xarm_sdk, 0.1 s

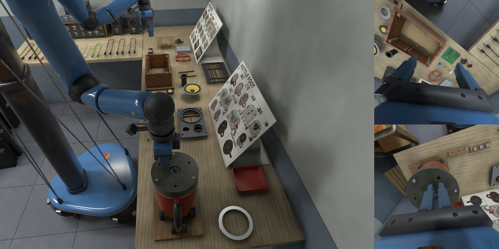R 331 -592 246, 1 1 -100, 36 93 1, 13. L 520 309 270, 0 0 -100, -16 99 0, 94. Base. Camera 229 -1019 841, 27 66 -70, 93 -38 0
right.set_servo_cartesian([331.1, -591.5, 245.8, 179.6, 0.2, 159.2])
right.set_gripper_position(119)
left.set_servo_cartesian([520.5, 308.9, 270.3, -180.0, 0.0, -170.8])
left.set_gripper_position(850)
base.move(0.0, 0.0, 0.0)

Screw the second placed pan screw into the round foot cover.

right.set_servo_cartesian([313.0, -608.6, 244.9, 180.1, 0.1, 185.7])
left.set_servo_cartesian([520.6, 308.9, 270.1, -180.0, -0.1, -170.8])
base.move(0.0, 0.1, 0.0)
